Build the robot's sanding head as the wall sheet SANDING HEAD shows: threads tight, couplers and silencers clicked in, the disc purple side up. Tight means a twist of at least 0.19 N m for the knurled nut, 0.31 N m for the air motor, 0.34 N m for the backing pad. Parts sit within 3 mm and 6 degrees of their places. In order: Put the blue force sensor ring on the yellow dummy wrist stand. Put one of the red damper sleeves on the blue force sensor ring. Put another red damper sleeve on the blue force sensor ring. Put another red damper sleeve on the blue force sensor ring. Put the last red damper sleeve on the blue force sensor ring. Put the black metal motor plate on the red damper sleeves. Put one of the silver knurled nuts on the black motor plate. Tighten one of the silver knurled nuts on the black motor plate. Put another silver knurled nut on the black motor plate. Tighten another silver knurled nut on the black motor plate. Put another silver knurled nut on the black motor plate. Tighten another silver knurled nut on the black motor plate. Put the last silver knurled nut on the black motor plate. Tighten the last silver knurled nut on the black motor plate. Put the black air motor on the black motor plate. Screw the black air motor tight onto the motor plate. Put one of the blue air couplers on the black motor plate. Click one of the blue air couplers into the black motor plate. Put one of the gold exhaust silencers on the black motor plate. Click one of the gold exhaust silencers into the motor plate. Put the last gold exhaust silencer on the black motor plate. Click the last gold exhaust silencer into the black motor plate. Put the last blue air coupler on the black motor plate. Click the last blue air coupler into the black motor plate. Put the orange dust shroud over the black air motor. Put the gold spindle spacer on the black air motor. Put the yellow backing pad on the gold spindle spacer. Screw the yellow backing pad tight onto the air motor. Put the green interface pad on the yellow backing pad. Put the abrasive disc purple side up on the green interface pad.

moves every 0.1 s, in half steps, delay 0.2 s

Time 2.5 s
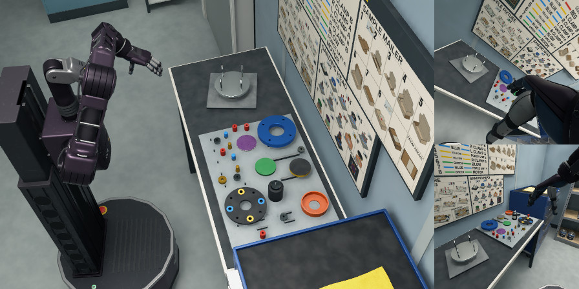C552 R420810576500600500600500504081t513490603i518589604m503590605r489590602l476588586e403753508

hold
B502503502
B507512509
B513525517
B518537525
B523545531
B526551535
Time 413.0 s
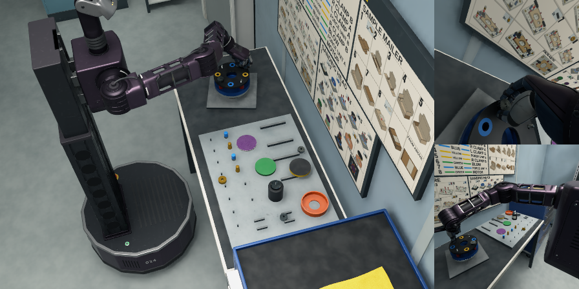C552 R503868639500600500598500479017t512524604i520553605m505554604r491536547l482536543e469804579

hold
hold
hold
R500498496500510500500
R500498494500520500500t511529487
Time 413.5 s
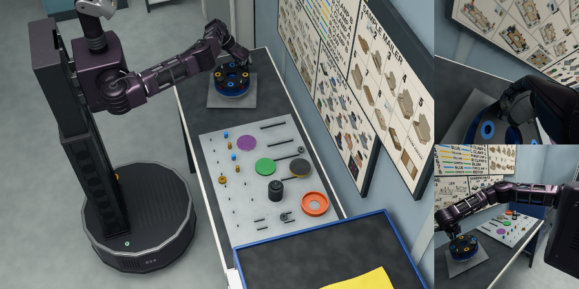C552 R503868639499600501596501471017t511524604i520553605m505554604r491536547l482536543e468804581

R499498494498526500500e477480532
R500498496498524500500e477484532
R500498496500516500500e486492519
R500498494500508500500
hold
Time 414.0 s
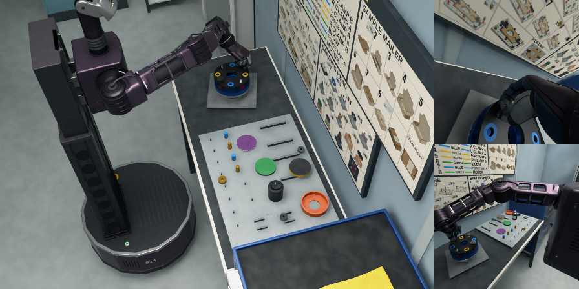C552 R503868639500600501590501457017t511524604i520552605m505554604r491536547l482536543e464800587

hold
R499500494500512500500e491498513
R499500494500522500500e480494524
R499498494498526502500e475500530
R498498496498524502500e476504528
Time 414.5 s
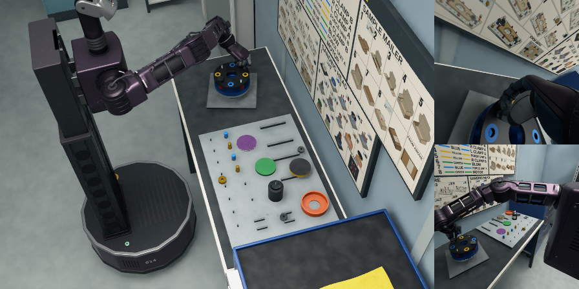C552 R503868639500600501588500452017t511524604i520553605m505554604r491536547l482536543e463800588

R500500498500516500500e482500519
Re493500507
hold
hold
hold
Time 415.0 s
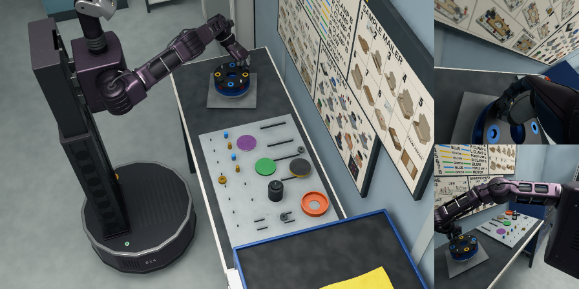C552 R502868638500600501581500441017t512523604i519553605m505553604r491536547l482536543e459800593

Rt506516495i499492497m500495498
Rt500501500i500499500m500500501
Rt500498500i500502500m500502500
Rt501497500i500505500m500504500
Rt502493500i500509500m500509500r500500501l500500501
Ri500507500r501497503l501498503
Rt502496500r500499504l501498505
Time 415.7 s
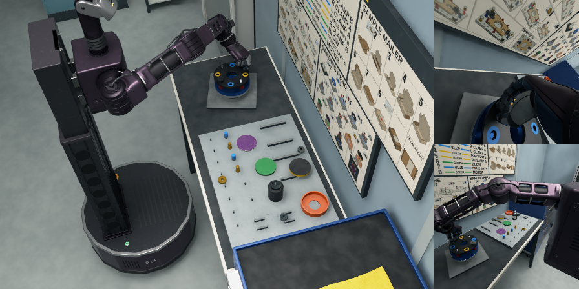C552 R503868638500600501581500441027t511518604i520559605m505558604r491536547l481536543e459800593

Rt501500500r500498504l500499503
R498498500r500500505
Rl500500501
Rt500501500
Rr500500502l500500501
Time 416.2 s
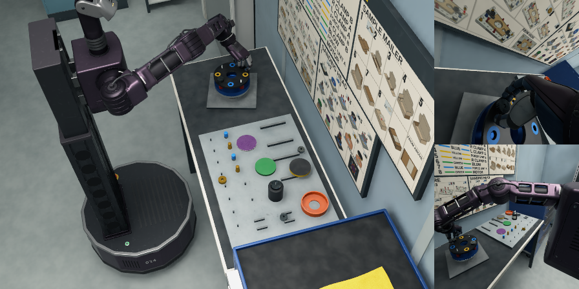C552 R503868638500600501581500441035t513515605i520562605m505562605r492534553l482534547e459800593

Rl500500501
R498500500500498500500l500500501
R498500500500482500500l501499502e513490483
R498500498500464500500e529484464
R498498500500440500500e547490440
R498498500500422500500e557502420
R498498502500412500500e558518408
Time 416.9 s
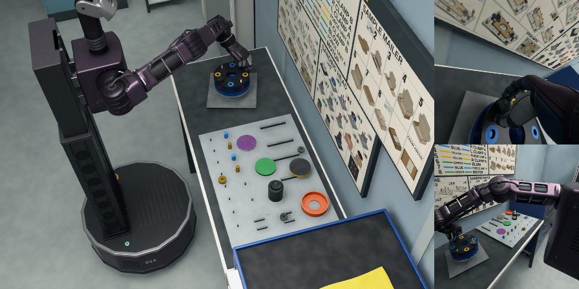C552 R503868638500600500589500455034t513516605i520563605m505562605r492534556l482533550e464798587

R498498502502410500500e550522410
R500498502502410500500e537510421
R498500502502412500500
R498498500500428500500
R498500500500448500500
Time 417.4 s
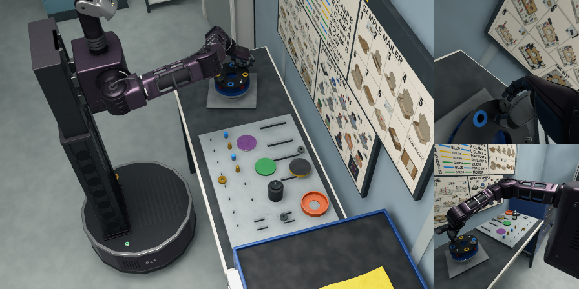C552 R503868639500600500595500530034t513516605i520563605m505562605r492534556l483533550e474801566

R498500500500472500500
hold
hold
hold
Rt500505500i500496500m500496500
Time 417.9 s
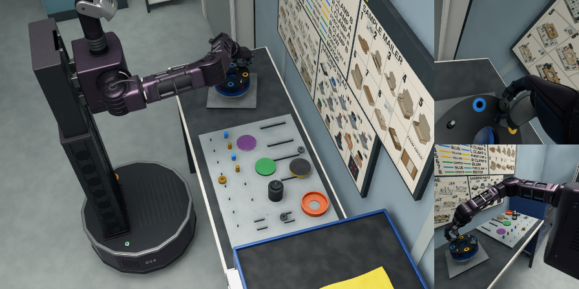C552 R503868639500600500581500558034t513516605i520563605m505562605r492534556l483533550e476800562

hold
Rt500505500i500496500m500496500
Rt500504500i500496500m500496500
Rt500504500i500496500m500496500
Rt500499500i500496500m500496500
Ri500498500m500496500
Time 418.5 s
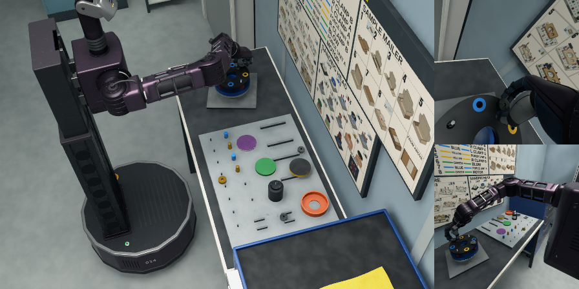C552 R503868639500600500581500558023t513521605i520557605m505557605r492534556l483533550e476800562

Rt500506499m500499500
Rt501519494i499492497m500494497r500500498l500500498
Rt503529489i498487495m500489494
Rt503522492i499489496m500490495r500500497l500500498
Rl501500498
Ri498489497m499491497r500500498
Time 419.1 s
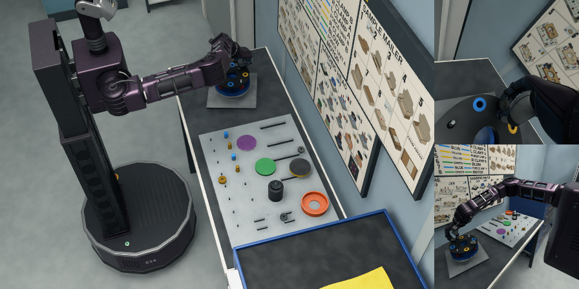C552 R503868639500600500581500558017t512524604i520554605m505553604r492534553l482533548e476800562

Rt504523492i498488497r500500498l500500498
Rt503522493i498489497r500500498l500500498
Rt504526490i498486495m500490496r500500498l500500498
R498498502500512500500t505529488i497485494m500489495r500500498
R498498502500524500500t505530486i497484493m500488494r500500498l500501499
R498498502500530500500i497484494r500501498l500501499
R500498502500528500500m501489495
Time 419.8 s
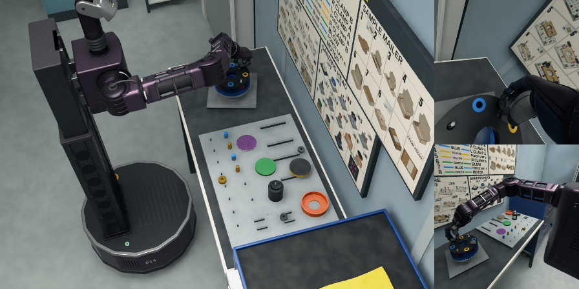C552 R503868639499600500586501552016t511525604i520554605m504552604r492534549l483533544e476800563

R500498502500520500500
Rt510530486r500501499l500501499
hold
hold
R500498500500512500500
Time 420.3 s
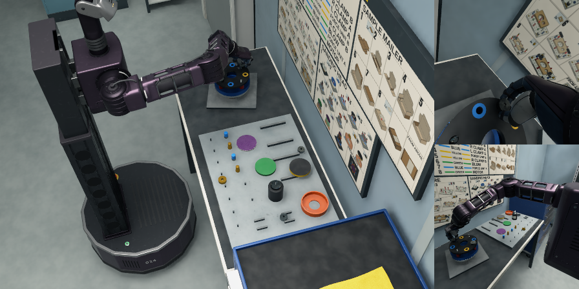C552 R503868639499600500592501540016t508525604i520554605m505552604r492535548l482535543e475801565

R500498500500524500500t512530486m499488494r499501499
R498498500500532500500
R498498502500530498500
R500498500498520498500
R500498498498510500500
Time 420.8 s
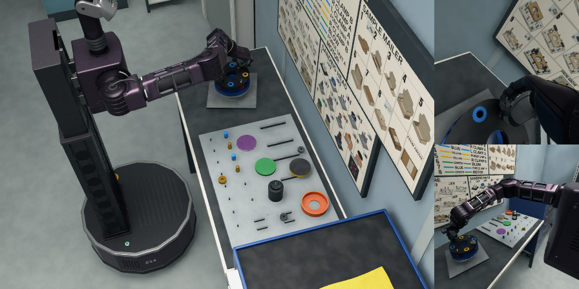C552 R503868639499600501597500523016t509525604i521554605m505553604r491536547l482535543e474801569

Rt512530486
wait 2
Rt506516495i498492497m500493497
Rt499500500i500499500m500499500
Rt499498500i500502500m500502500
R500500498t500496500i500504500m500504500
Rt501490500i500510500m500511500r500500501l500500501
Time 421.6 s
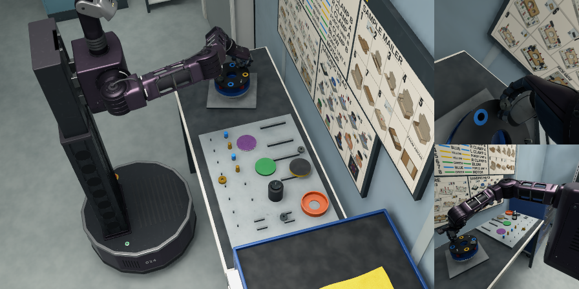C552 R503868639499600500598501519019t510523604i521554605m505554605r491536547l482535543e473801570

Rt502488499i499511500r501497503l500499504
Rt502493500i499507500r500499504
Rt502498500i499502500r500499503l500499502
Rm501501500r500501504l501498503
Rt501501500
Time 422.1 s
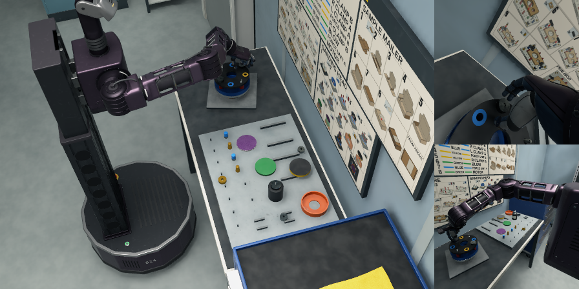C552 R503868638499600500598501518041t512511604i520566605m505565605r492534550l482534546e473801570

hold
Rr500500501l500500501
hold
Rr500499501l500501501
hold
R498496500
R498488500r500500501
R500478498
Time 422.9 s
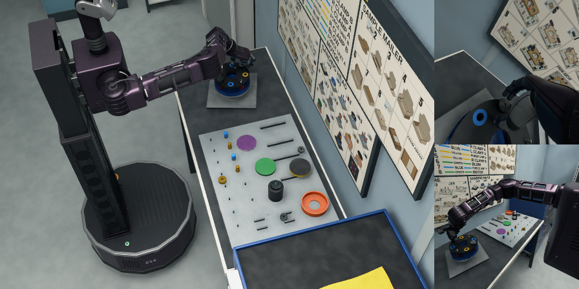C552 R503868639499600500598501518041t513512604i520566605m506566605r492534555l482533550e473801570

R503464492
R506458480500502500500
R514464455500506500500
R524478430500508500500
R531488412500510500500
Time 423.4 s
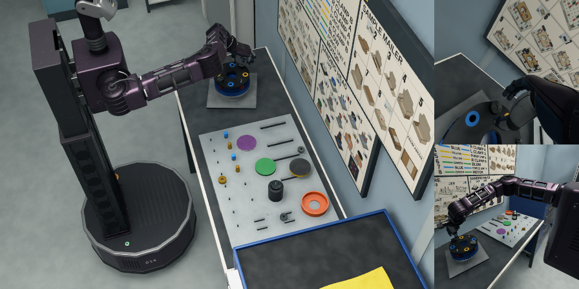C552 R504861636500600500598500517041t513512604i520566605m506566605r492534556l482533550e474796565

R536496407500512500500
R536500405500512500500
R534500406500510500500
R536500407498512500500
R540502409498512500500
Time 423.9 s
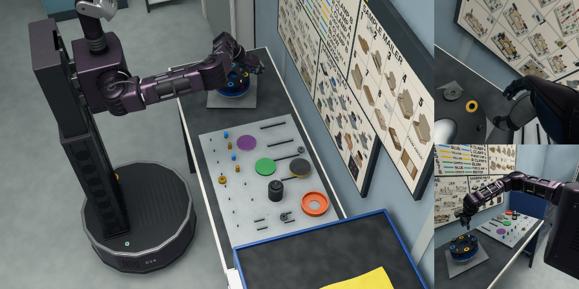C552 R513859613500600501600500508041t513512604i520566605m506566605r492534556l482533550e478793545

R545506413500512500500
R549508414500514500500
R551510414498514500500
R551510416498514500500
R549512418500514500500
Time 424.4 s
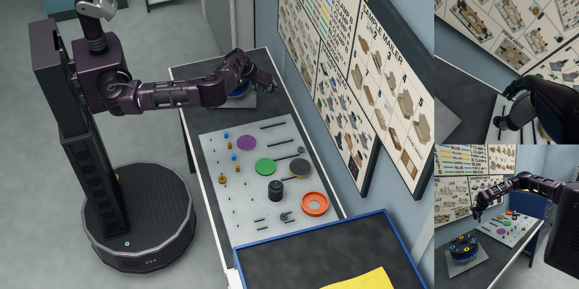C552 R524861590500600501600500497041t513512604i520566605m506566605r492534556l482533550e477794529

R549512418500514500500e493506463
R551510418500514500500
R553508418500514498500
R553510418500514498500
R551514418498514500500
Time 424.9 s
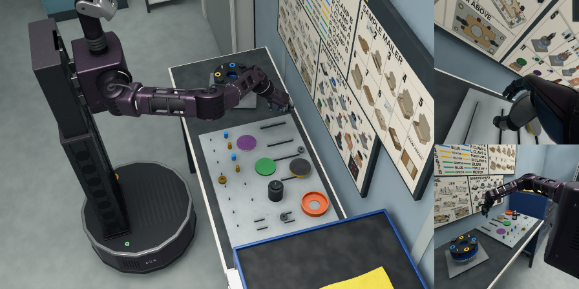C552 R536863570499600500599501486041t513512604i520566605m506566605r492534556l482533550e476796521

R549518422498514500500
R544524431500512498500
R533538446500508498500
R519548463
R510548479
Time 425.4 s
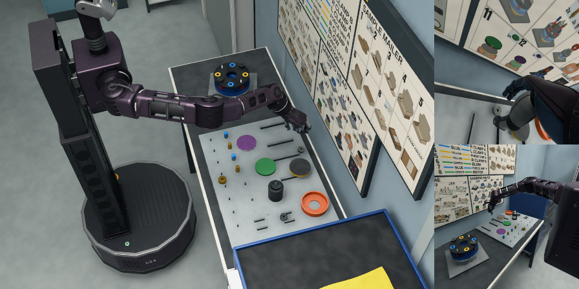C552 R550869548499600501597501474041t513512604i520566605m506566605r492534556l482533550e475803517

R505542486
R501530492
R498520496
R498508500
R498502502
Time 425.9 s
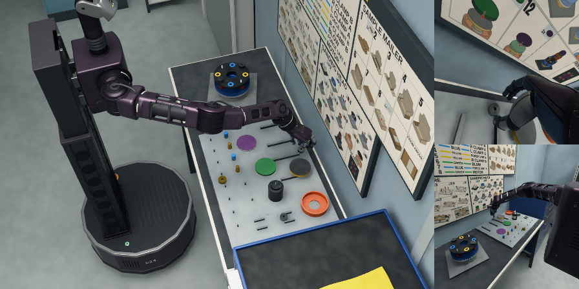C552 R552880543499600500596501473041t513512604i520566605m506566605r492534556l482533550e475809519

hold
hold
R498500502
R498504502
R498510504
R500514504
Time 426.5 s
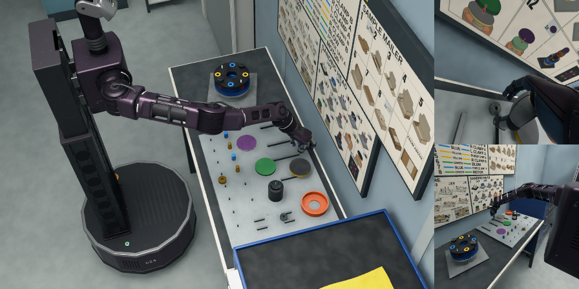C552 R552881543499600500596501473041t513512604i520566605m506566605r492534556l482533550e475810519

R500516504
R498516504
R498514504
R498510502
R498508502
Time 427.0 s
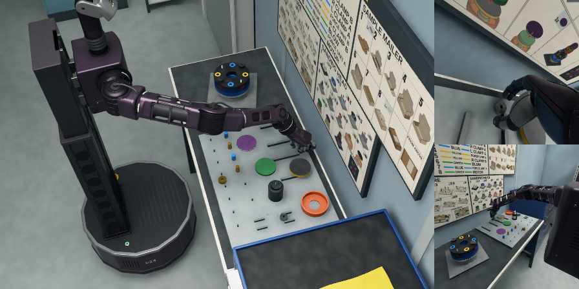C552 R553885544499600500596501473041t513512604i520566605m506566605r492534556l482533550e475813521

hold
hold
R498498500
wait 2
Rt500505500i500495500m500496500
hold
Rt500505500i500495500m500496500
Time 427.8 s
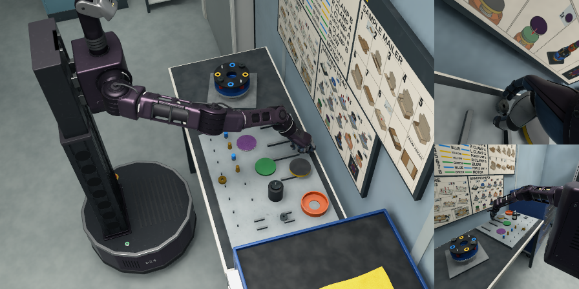C552 R553887544499600500596501473040t513513604i520565605m506566605r492534556l482533550e475814522

Rt500504500i500496500m500496500
Ri500496500m500496500
Rt500503500i500496500m500496500
Rt500503500i500496500m500496500
Rt500503500i500496500m500496500
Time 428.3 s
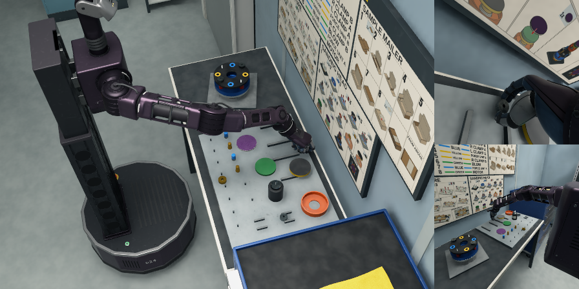C552 R553887544499600500596501473026t513519604i520558605m506559605r492534556l482533550e475814521

Rt500504500i500495500m500496500
Rt500499500i500501500m500496500
Rt500502500i500499500m499500500
Rt500507499i499497499m500499499r500500498l500500499
Rt500507499l500500498
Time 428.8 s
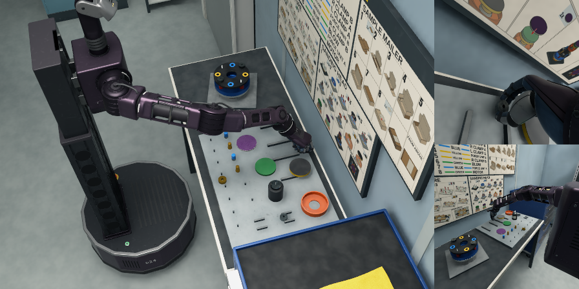C552 R553887544500600500596501473022t513520605i520555606m506554605r492534556l482533550e475813521

Rt500505499m500498499r500500497
Rt500505499i500496499m500497499l500500498
Rr500500498
Rr500500498l500501498
R498494502t501506498
R498490502r500501498
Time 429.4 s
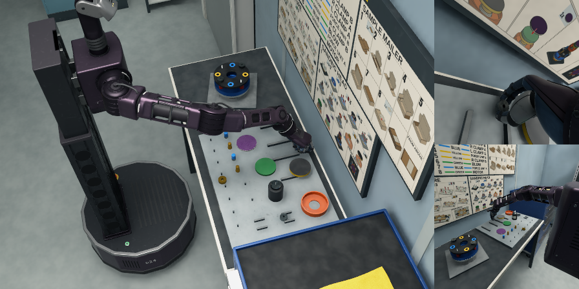C552 R553887544499600500596501473020t513522605i520554605m505554605r492534552l482533547e475814522

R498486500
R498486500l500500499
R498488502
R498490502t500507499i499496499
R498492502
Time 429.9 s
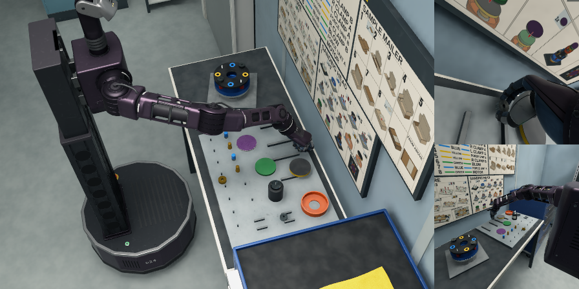C552 R553884544500600500596501473020t513522604i520554605m505554605r492535550l482534545e475812521

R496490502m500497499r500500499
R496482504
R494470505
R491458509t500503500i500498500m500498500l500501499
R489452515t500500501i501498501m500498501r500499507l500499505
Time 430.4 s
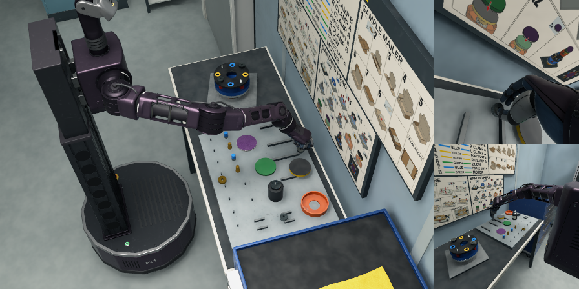C552 R552882544500600500596501473011t513528603i519550604m505552604r492535549l482534545e475811520

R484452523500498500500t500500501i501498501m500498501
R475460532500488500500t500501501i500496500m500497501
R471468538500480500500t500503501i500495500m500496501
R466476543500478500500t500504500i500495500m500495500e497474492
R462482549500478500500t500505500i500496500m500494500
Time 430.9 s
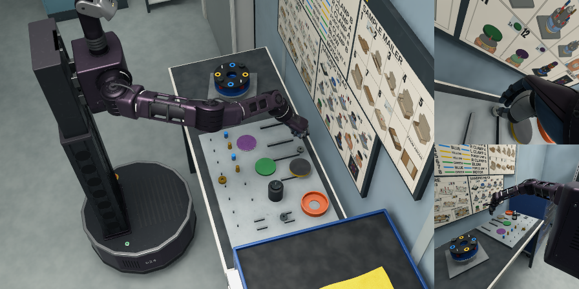C552 R548870551500600500598500480005t513530605i520546605m505548605r492534556l482533550e474803516

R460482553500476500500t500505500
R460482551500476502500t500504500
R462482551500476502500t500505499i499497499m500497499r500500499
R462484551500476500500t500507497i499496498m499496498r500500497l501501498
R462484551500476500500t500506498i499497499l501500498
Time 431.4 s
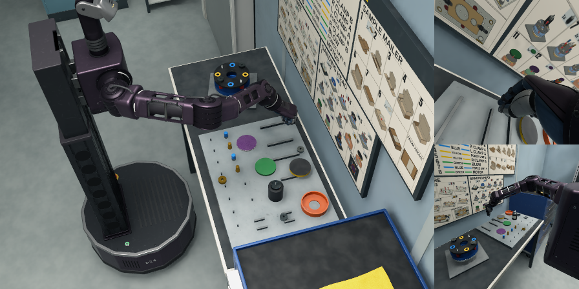C552 R540866562500600500600500498000t513534605i520543606m506543606r492534556l482533550e474799515

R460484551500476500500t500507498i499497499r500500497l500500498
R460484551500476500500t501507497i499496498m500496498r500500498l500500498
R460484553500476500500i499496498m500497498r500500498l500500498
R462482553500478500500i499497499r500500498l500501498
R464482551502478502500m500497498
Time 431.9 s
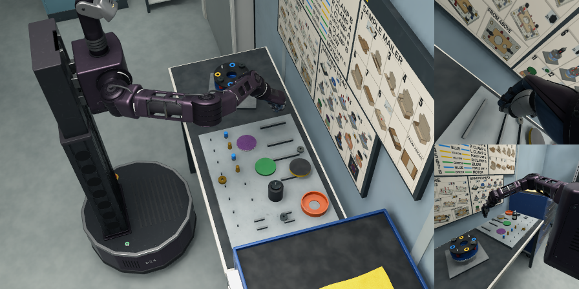C552 R529862576500600500598500522000t513536604i520541605m505541605r492534551l482533546e474795516

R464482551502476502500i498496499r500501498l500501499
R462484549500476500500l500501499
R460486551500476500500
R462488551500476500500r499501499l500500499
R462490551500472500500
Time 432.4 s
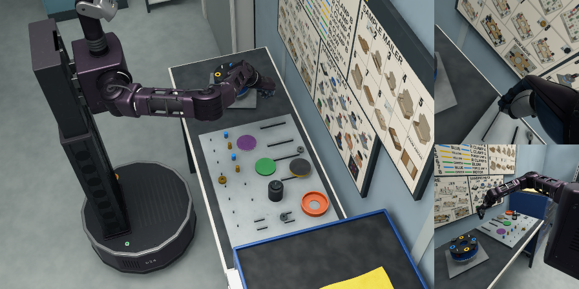C552 R520858589500600500591500541000t513536604i520541605m505541605r492535549l482535544e475793520

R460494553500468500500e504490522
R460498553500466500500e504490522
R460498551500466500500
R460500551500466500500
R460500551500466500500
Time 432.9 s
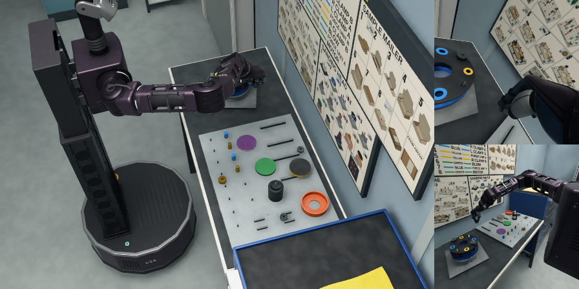C552 R511857602500600500577501564000t513536604i520541605m505541605r491536548l482534544e476791526

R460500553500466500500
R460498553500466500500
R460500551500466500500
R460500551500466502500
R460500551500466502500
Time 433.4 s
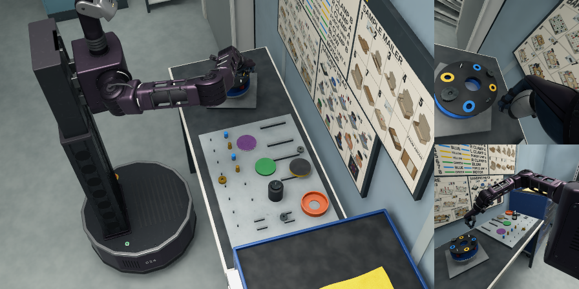C552 R502857614500600499557501582000t513536604i520541605m505541605r491536548l482534544e477791532

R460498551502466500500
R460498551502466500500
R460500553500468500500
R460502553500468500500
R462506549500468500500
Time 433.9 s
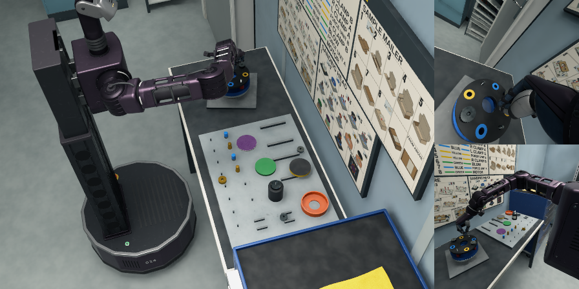C552 R492857628499600499527501596000t513536604i520541605m505541605r491536548l482534544e478793543

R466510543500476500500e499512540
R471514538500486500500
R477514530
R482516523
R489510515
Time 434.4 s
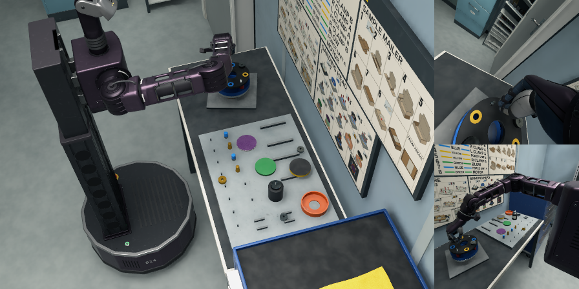C552 R484860639499600499509501600000t513536604i520541605m505541605r491536548l482534544e478797552

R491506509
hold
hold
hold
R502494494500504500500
